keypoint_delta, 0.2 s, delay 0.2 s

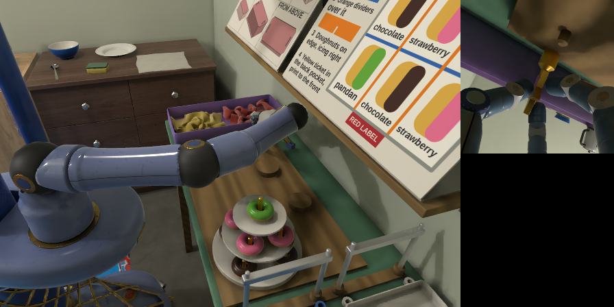R 98 561 916, -28 59 76, -94 0 -35, 17, tips 0 -13 147, 15 9 147, -16 9 147. Base. Camera 619, 0 59 81, 100 0 0

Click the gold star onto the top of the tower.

R500500500484500494516500506t500511496i489493494m511494495
